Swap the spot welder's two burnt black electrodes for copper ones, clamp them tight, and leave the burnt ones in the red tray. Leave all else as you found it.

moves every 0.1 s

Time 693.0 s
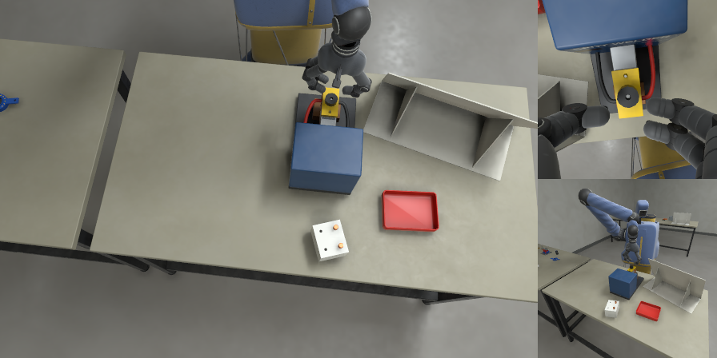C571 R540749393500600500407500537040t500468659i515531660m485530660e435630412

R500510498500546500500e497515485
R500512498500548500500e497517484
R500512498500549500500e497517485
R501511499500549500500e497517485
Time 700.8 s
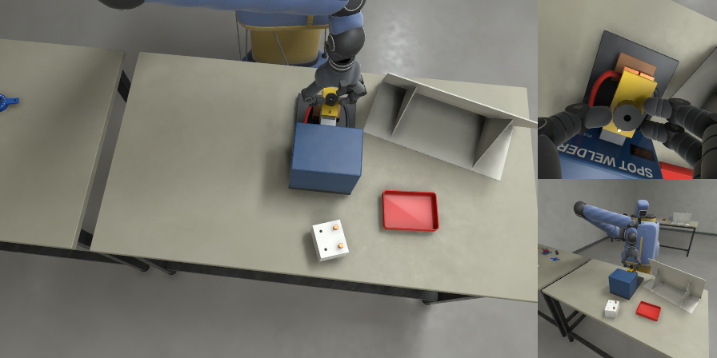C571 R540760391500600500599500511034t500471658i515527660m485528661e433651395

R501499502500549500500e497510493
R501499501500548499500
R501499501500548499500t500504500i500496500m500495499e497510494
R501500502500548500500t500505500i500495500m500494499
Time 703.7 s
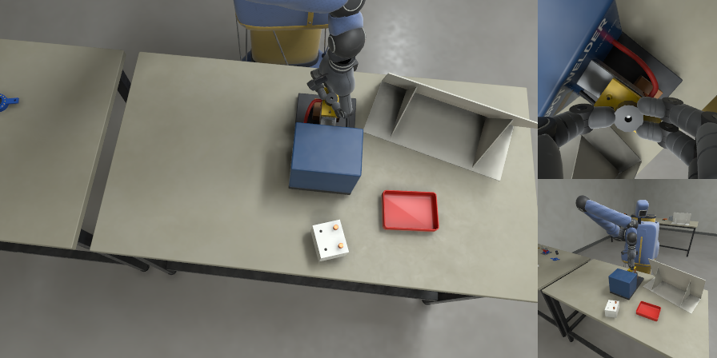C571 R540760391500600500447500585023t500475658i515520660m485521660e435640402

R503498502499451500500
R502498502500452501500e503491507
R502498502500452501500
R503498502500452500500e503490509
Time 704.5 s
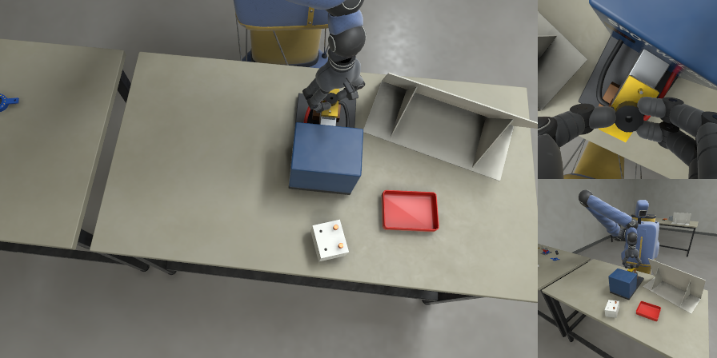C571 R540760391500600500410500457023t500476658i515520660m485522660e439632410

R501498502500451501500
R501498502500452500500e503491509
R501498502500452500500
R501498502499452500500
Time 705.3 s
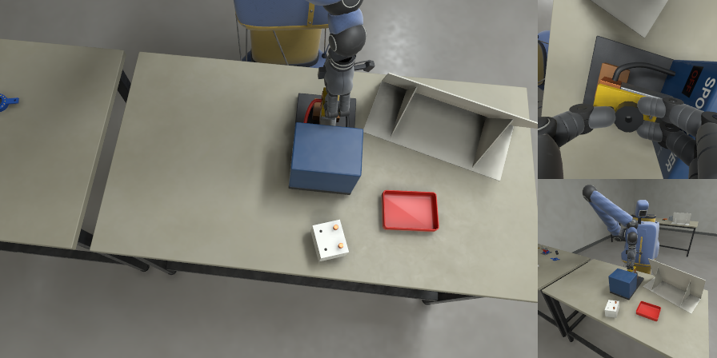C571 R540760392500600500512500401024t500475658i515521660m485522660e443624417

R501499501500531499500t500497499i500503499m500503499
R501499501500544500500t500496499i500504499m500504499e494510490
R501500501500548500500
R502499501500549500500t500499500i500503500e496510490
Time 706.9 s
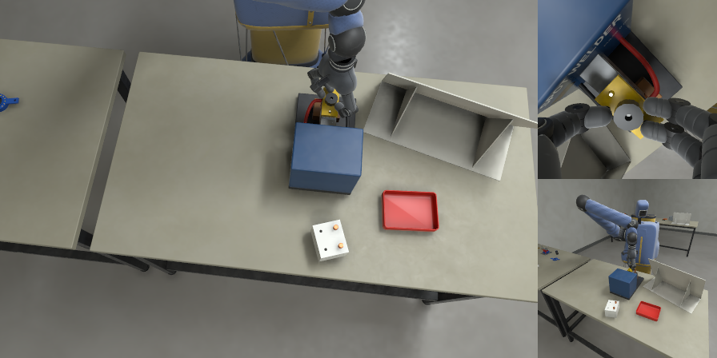C571 R540760391500600500451500587034t500471659i515527660m485527660e435641402

R500499501500548500500
R500499500500548500500e497510493
R501499501500548500500
R501499502500548500500
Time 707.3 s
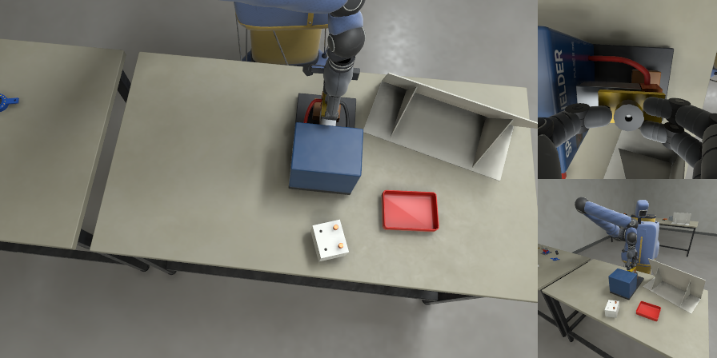C571 R540760391500600500521500598034t500471659i515527660m485527660e434645399

R501499501500548500500e497510493
R500499501500548500500
R501499502500549500500e498509494
R501500502500549500500
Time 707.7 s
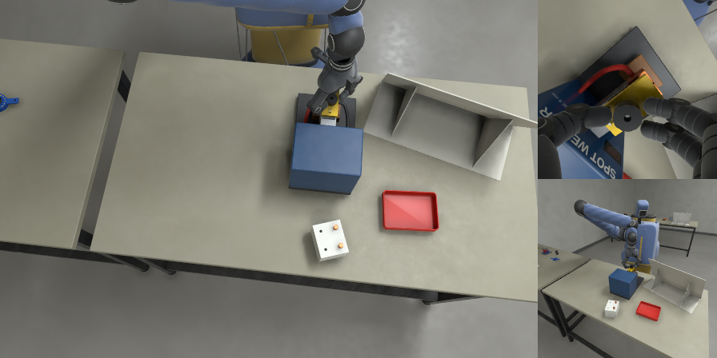C571 R540760391500600500581500559034t500471659i515527660m485527660e433649396

R501499501500548500500e497510493
R501499501500548499500
R501499502500548500500e497509494
R501500502500548500500
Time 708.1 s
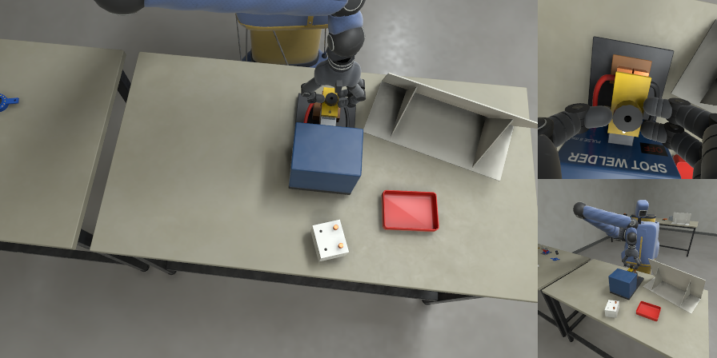C571 R540760391500600500600500490034t500471659i515527660m485527660e433652394

R501499502500548500500t500502500i500499500m500499500e498508495
R501499501500547500500t500506500i500495500m500495500
R501499501500545499500e498508495
R502500502500540499500t500499500i500495500m500495500e498500500
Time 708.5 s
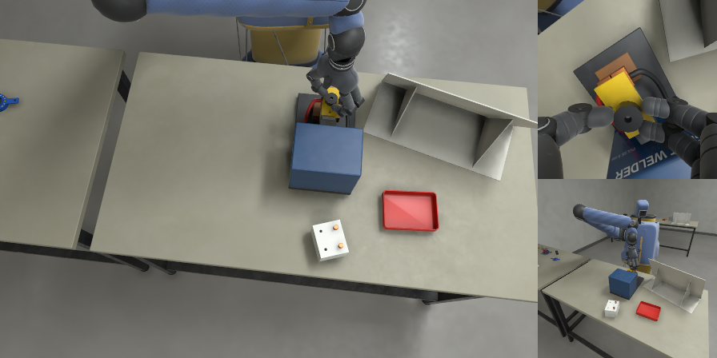C571 R540760391500600500570500428027t500474659i515524660m485523660e433656392

R502499501500524500500i500495500m500495500
Rt500499499i500501500m500499500
R501499501500501500500t500504499i500499499m500498499
Rt500507497i500497498m500496497
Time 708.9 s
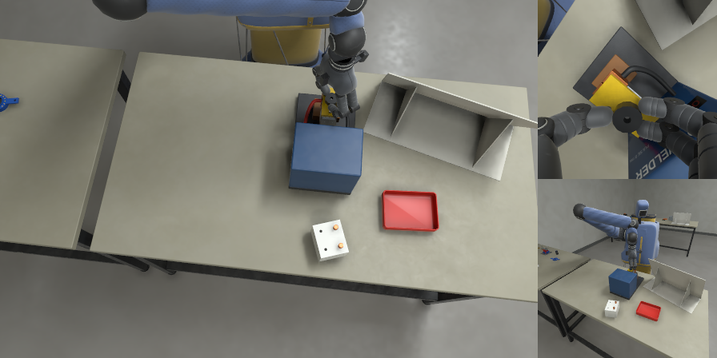C571 R540761391500600500552500415027t500473659i515522660m485522660e433654392

Rt500505498i500498499m500497498
R501499501500495500500i500498499
R501498501500478500500i500498499m500496498e499495504
R501498501500461501500t500504498i500497499
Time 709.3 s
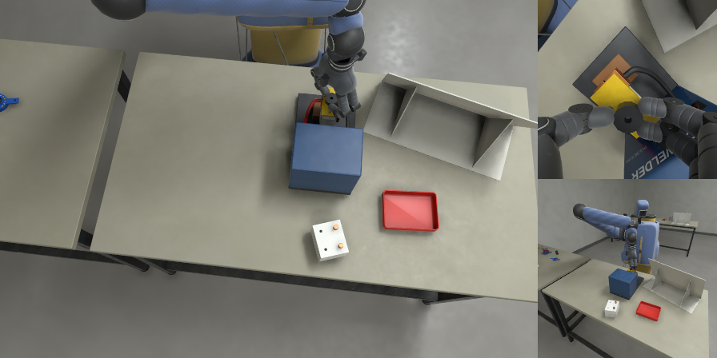C571 R540761391500600500564500423024t500474658i515521659m485522660e433653393

R501498501500453501500t500506498i500495499m500494498
R501499500500451500500t500507497i500495498e499493505
R501498500500451500500t500508497i500495498m500493498
R501498501499452500500
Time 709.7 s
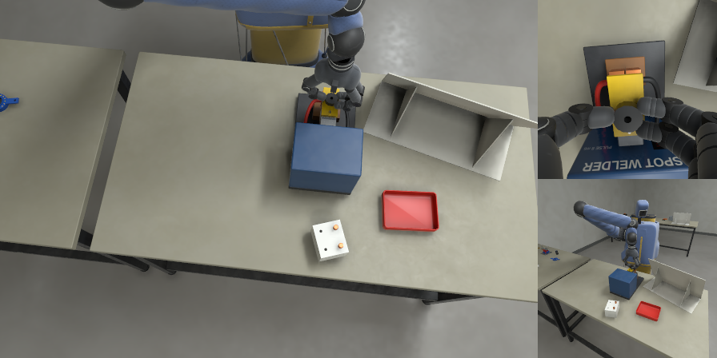C571 R540760391500600500599500484023t500475658i515520659m485521660e433650395

R501499500500452500500i500494498m500493497e500493506
R501499500500451501500
R501498500499451501500
R502499500500452500500e501492506
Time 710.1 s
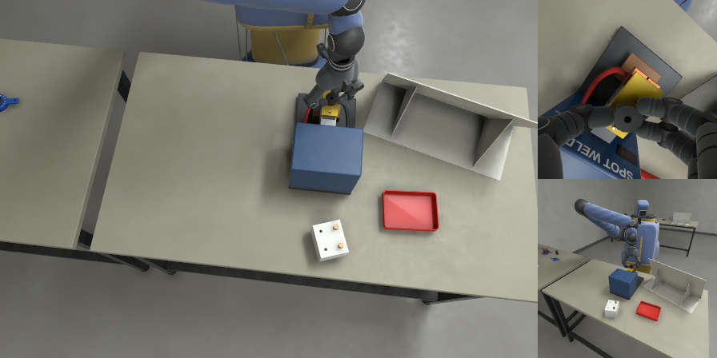C571 R540760391500600500584500554023t500475658i515520659m485521660e434646398

R502499500500452500500
R502498500500452501500
R502499500499452501500e503491506
R503499500499452500500
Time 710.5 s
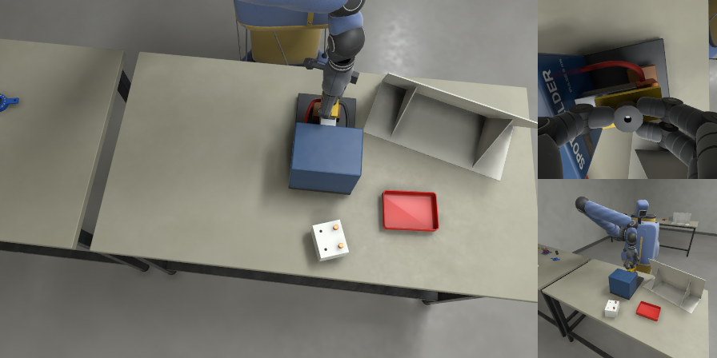C571 R540761391500600500528500596023t500475658i515520659m485521660e435642401

R503498501500451500500e502491507
R502498501500451501500
R503499501499452501500e504491507
R503499501500452500500
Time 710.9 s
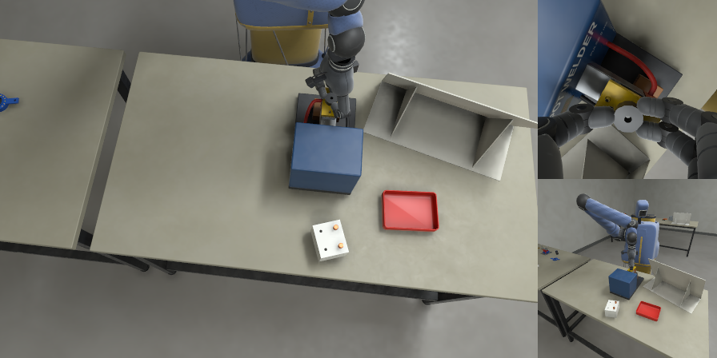C571 R540760391500600500457500590023t500475658i515520660m485521660e436638404

R503498502500452500500e503491508
R503499502500452501500
R503499502499451501500
R503498502499451500500e503490509
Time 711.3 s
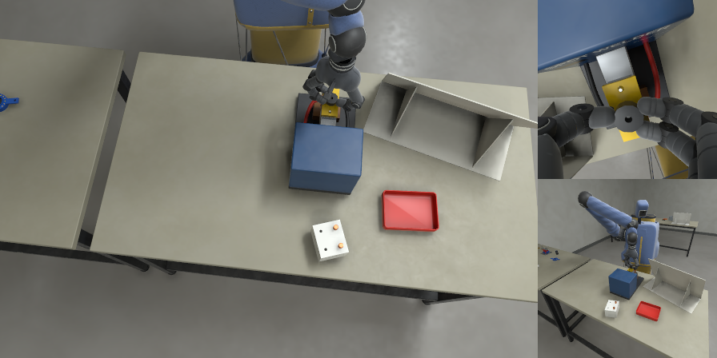C571 R540760391500600500408500538023t500476658i515520660m485521660e438634407

R502499502500452500500
R502499502500452500500e504490509
R502499502500451500500
R502498503499451500500
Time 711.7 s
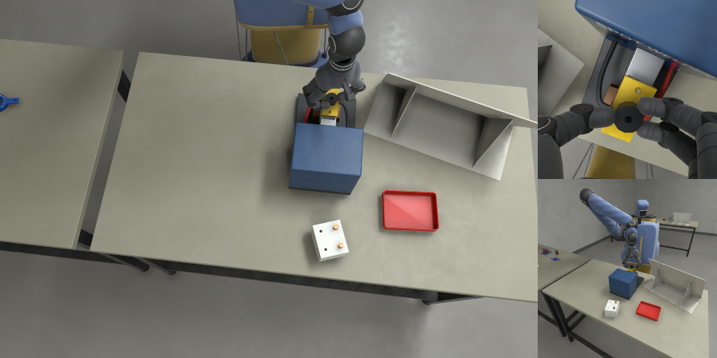C571 R540760391500600500405500467023t500476658i515520660m485521660e440629412

R501499502499452501500e504491509
R501499502500452501500
R501498502500452501500e505491510
R501499502500451500500
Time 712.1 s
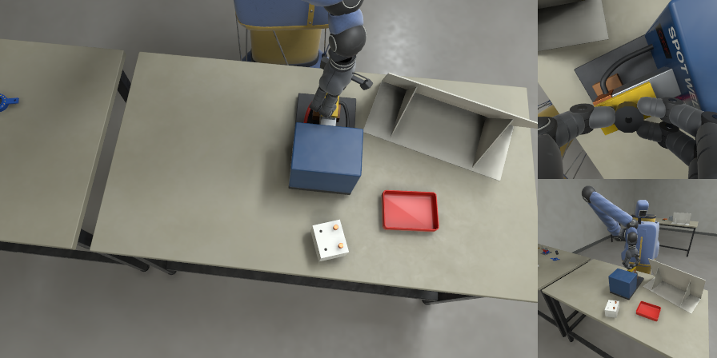C571 R540760391500600500451500413023t500476658i515520660m485521660e442625416

R501499502500451500500e505490510
R501498501500454500500t500506497i500494497m500494498
R501499501500470500500t500502499i500498499m500498499
R501499501500491500500t500499500i500501500m500501500
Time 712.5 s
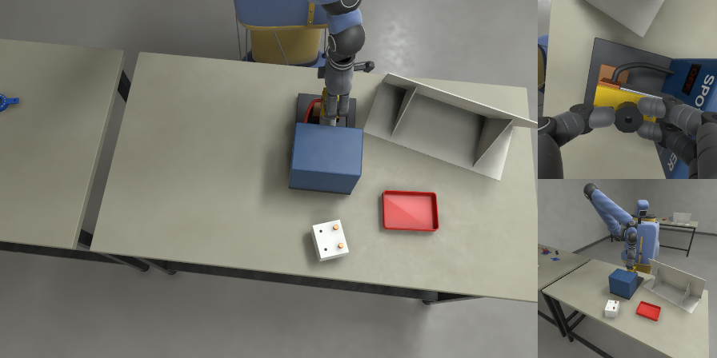C571 R540760392500600500511500401023t500475658i515520660m485522660e444621420

R501499501500517500500t500498500i500502500m500502500
R502499501500537500500t500497500i500503500m500503500e496508491
R501499501500547500500t500496500i500504500m500504500
R501499501500549500500
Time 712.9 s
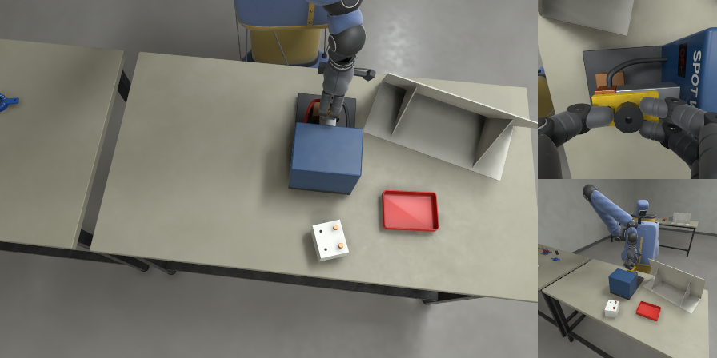C571 R540760392500600500467500406030t500472659i515524660m485525660e442624417

R501499501500549500500t500499500e495511489
R501499501500548500500i500502500
R502499501500548500500i500502500
R501500501500548500500e496511489
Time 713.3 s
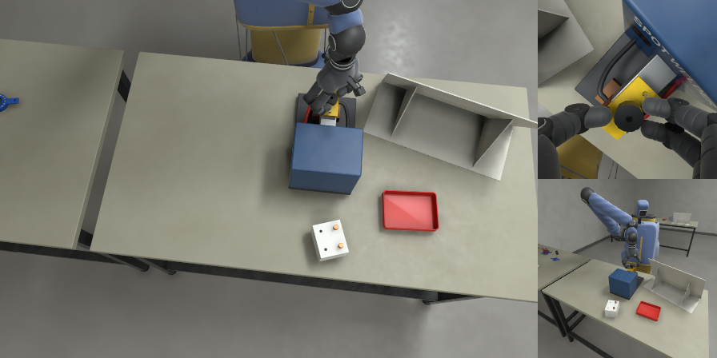C571 R540760391500600500413500451034t500471659i515526660m485527660e440629413

R501500501500549500500
R501499501500548500500e496510491
R501499500500548500500
R501499500500548500500
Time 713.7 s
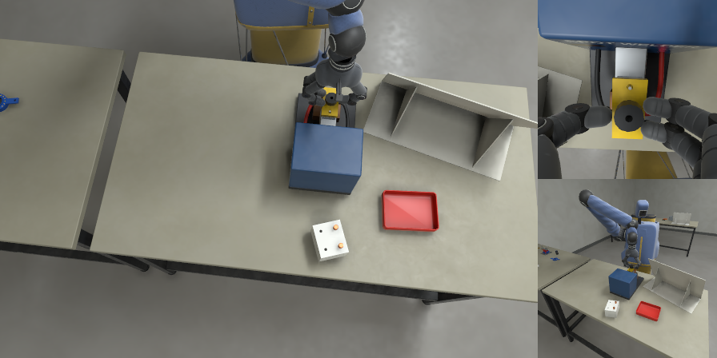C571 R540760391500600500402500522034t500471659i515527660m485527660e438633409

R501499500500548500500e496510491
R501500501500548500500
R501499502500548500500
R501499501500548500500e496510491
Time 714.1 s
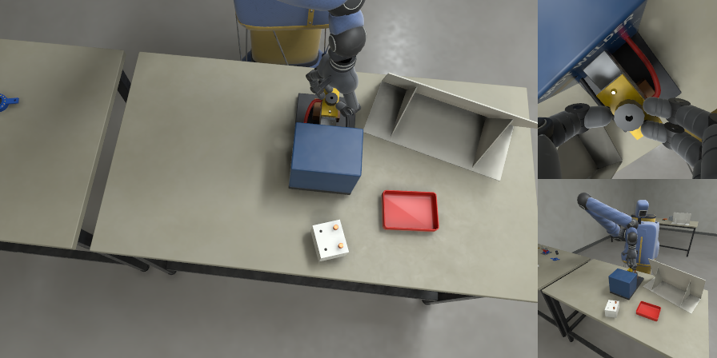C571 R540760391500600500441500581034t500471659i515527660m485527660e436637405

R500500501500548500500
R501499501500548500500e496510492
R500499501500549500500
R500499501500548500500e496510492
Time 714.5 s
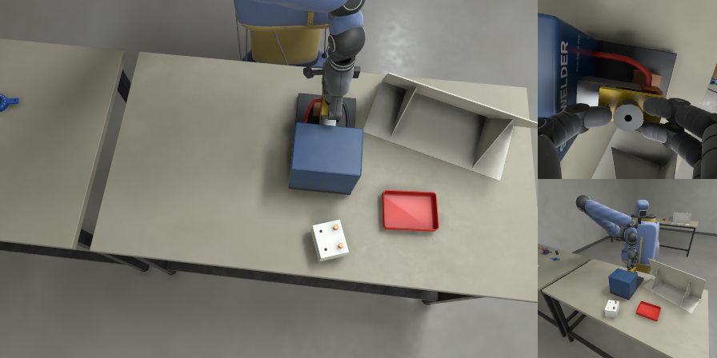C571 R540760391500600500510500599034t500471659i515527660m485527660e435641402

R500499501500548500500
R501499501500548500500e497510493
R501500501500549500500
R501499502500548500500e497510493
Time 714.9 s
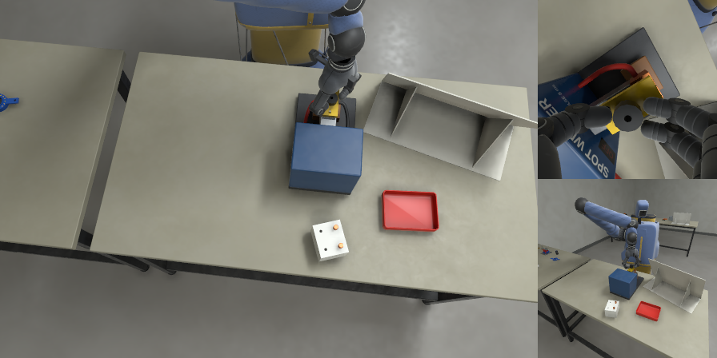C571 R540760391500600500574500567034t500471659i515527660m485527660e434646399

R500499502500548500500
R501499502500548500500e497510493
R501500501500548500500
R501499501500548500500e497509494
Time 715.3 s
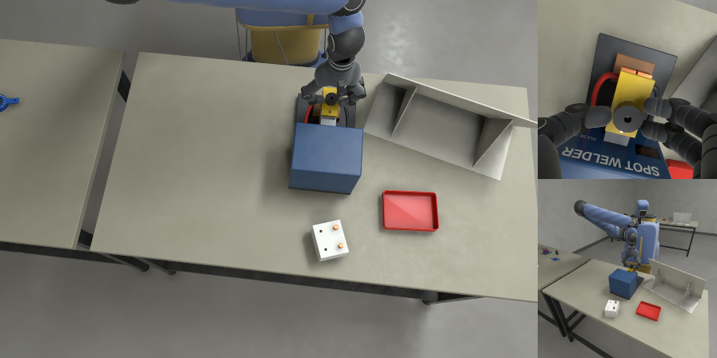C571 R540760391500600500600500501034t500471659i515527660m485527660e433649396

R501499502500548499500
R501499502500548499500t500505500i500496500m500495500e497509494
R501500502500548500500t500506500i500495500
R502499502500548500500i500495500m500495500e500509494
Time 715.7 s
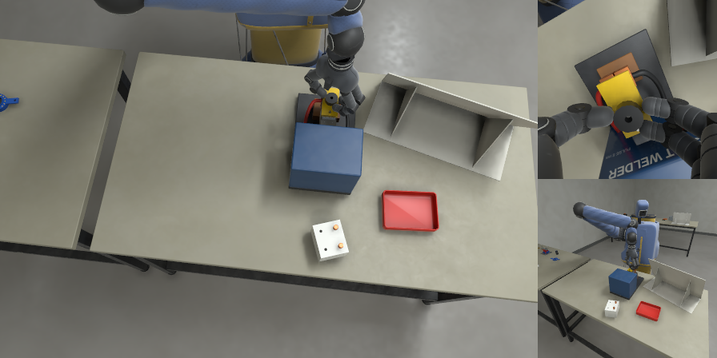C571 R540760392500600500576500435028t500474659i515524660m485524660e433653393

R502500501500534500500t500498500i500495500m500494500
R501499501500514500500i500495500m500500499
Rt500501499i500499500m500498499
R501499501500500500500t500505498i500498498m500496498
R501499501500499500500t500508496i500495497m500493497
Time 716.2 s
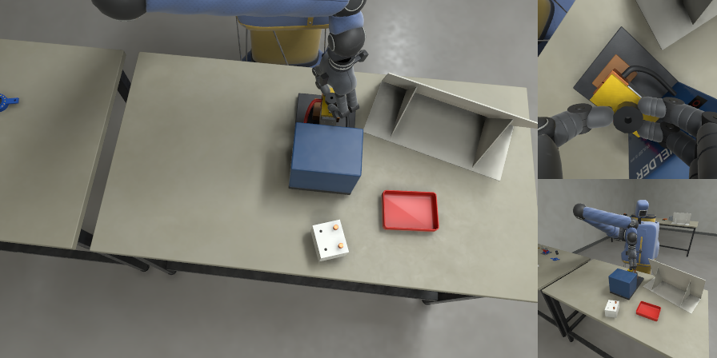C571 R540761391500600500552500415025t500474658i515521660m485522660e433654392

R501499501500485500500t500506497i500496497m500495497
R501499501500466500500t500507497i500494498m500494497e499494504
R501498501500455500500m500494498
R501498501499452501500t500508497m500493498
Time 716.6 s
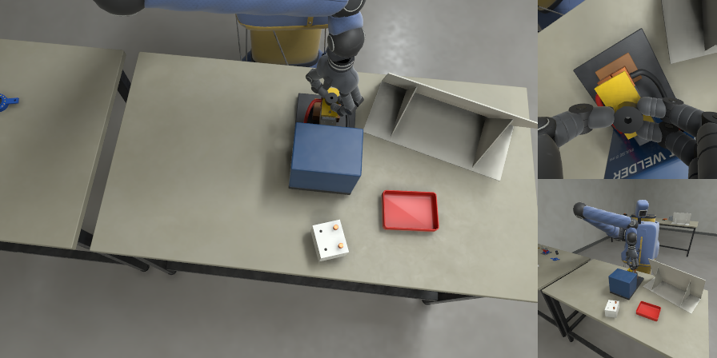C571 R540761391500600500583500444023t500475658i515520660m485521660e433652394

R501498501499452501500e500492506
R501498501500452500500
R501499500500451500500e500492506
R501499500500451501500
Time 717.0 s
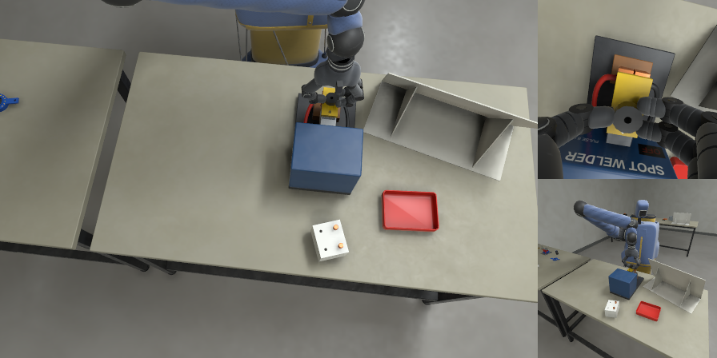C571 R540761391501600500599499513023t500475658i515520660m485520660e433649396

R501498501499452501500
R502499500500452500500e500493505
R502499500500451500500
R502498500500451501500
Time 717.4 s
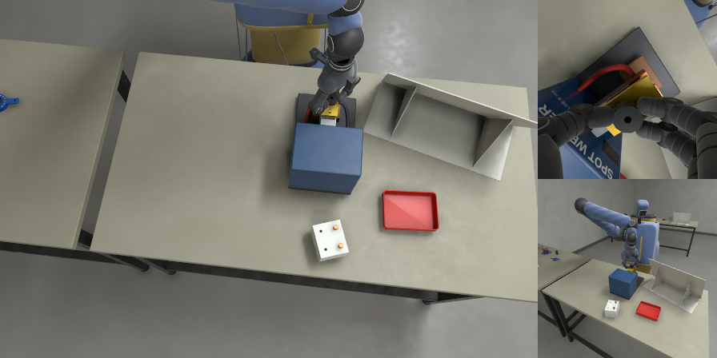C571 R540761391501600500565499576023t500475658i515520660m485520660e434645399

R502498500500452501500e503491507
R502499501499452500500
R502498501499452500500e502491507
R502498501500452501500
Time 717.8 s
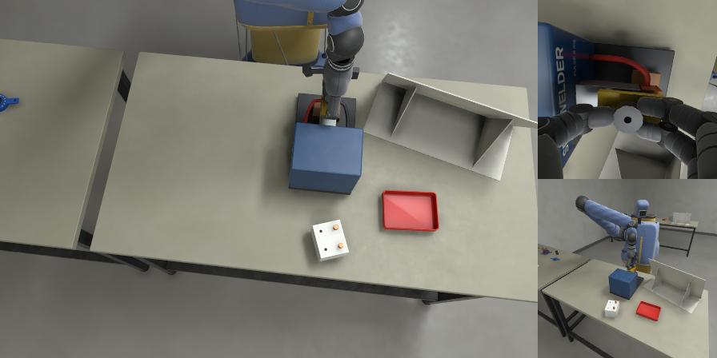C571 R540760391500600500499500600023t500475658i515520660m485520660e435641402

R503499501500452501500e504491507
R503499501500451500500
R502498501499451500500e503490508
R503499502499452500500
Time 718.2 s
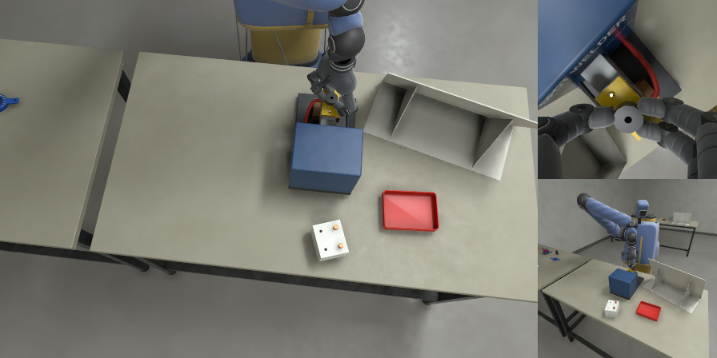C571 R540760391500600500432500574023t500475658i515521660m485521660e437637405

R503499502499452500500e504490508
R502498502500451501500
R502499502500451501500
R502499502500452500500e503492509
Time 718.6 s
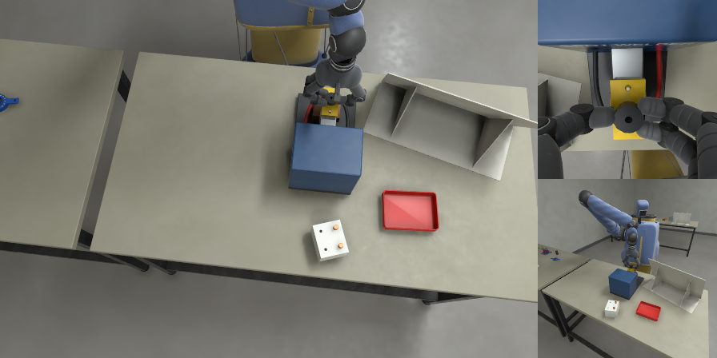C571 R540760391500600500401500510023t500476658i515521660m485521660e439632409

R502498502499452500500
R502498502499452500500
R501499502500451500500e503491508
R501499502500451500500
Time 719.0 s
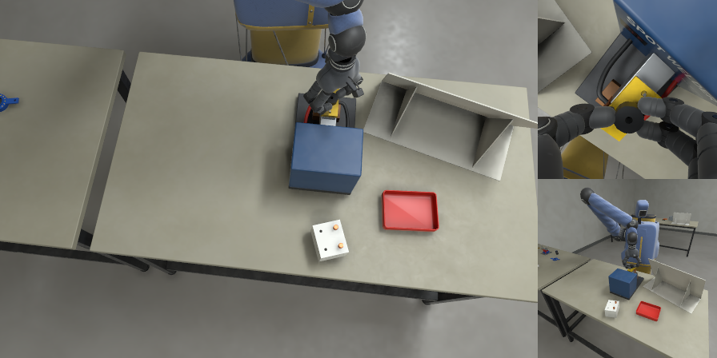C571 R540760391500600500419500441023t500476658i515521660m485521660e441628413

R501498502500452501500
R501498502500452501500e505491510
R501499502500452500500
R501498501500451500500e504491510
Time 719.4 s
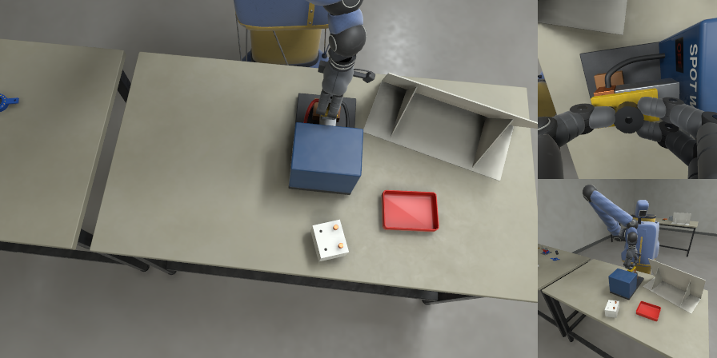C571 R540760392500600500478500402023t500476658i515521660m485521660e443624418

R501498501500462500500t500503499i500497499m500496498
R501499501500482500500t500501500i500499500m500500501
R501499501500507500500t500499500i500502500m500501500
R502499501500531500500t500497500i500503500m500503500
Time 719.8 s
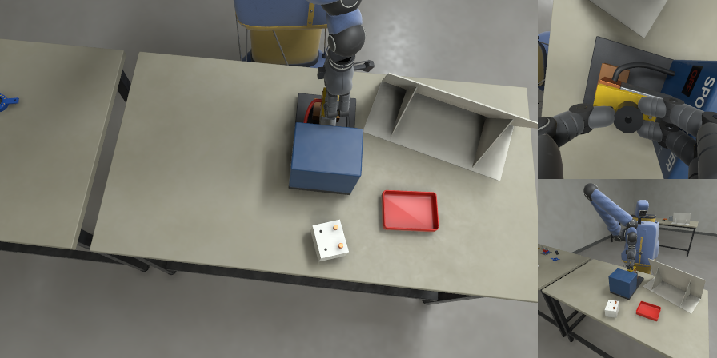C571 R540760392500600500506500400025t500475659i515522660m485522661e444622420

R502499501500544500500t500496499i500504499m500504499e495509490
R501499501500548500500t500496500i500504500
R501499501500549500500t500498500m500502500
R501500501500549500500i500502500m500502500e494511488
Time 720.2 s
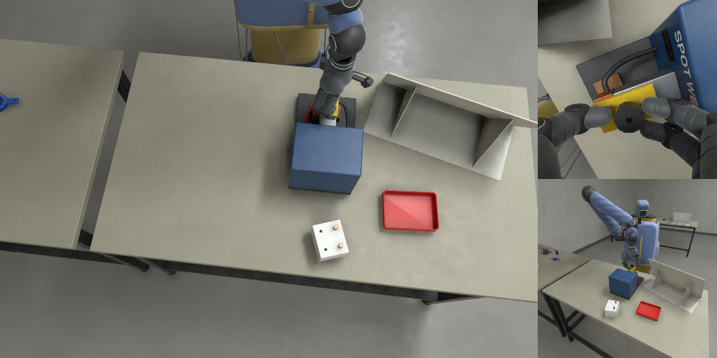C571 R540760392500600500441500419033t500470659i515526660m485526660e441626415

R501500501500548500500t500501500
R502499501500548500500i500501500
R502499501500548500500e495511490
R501499500500548500500
